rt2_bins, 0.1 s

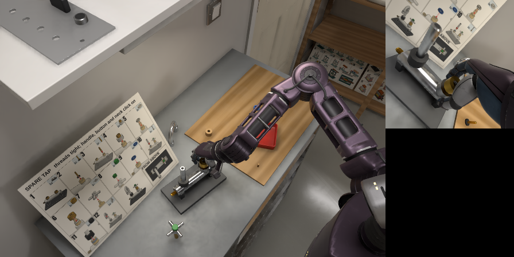R 500 -57 87, 0 1 -100, 100 -3 0, 45, tips 12 10 105, 20 68 105, 5 68 106, -8 34 53, -18 33 48. Base. Camera 193 365 965, 39 -47 -79, -78 -63 -1

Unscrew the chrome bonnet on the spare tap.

0 128 128 128 127 128 92 114 128 128 128 128 128 128 128 128 128 128 129 128 128 128 128 128 128 128
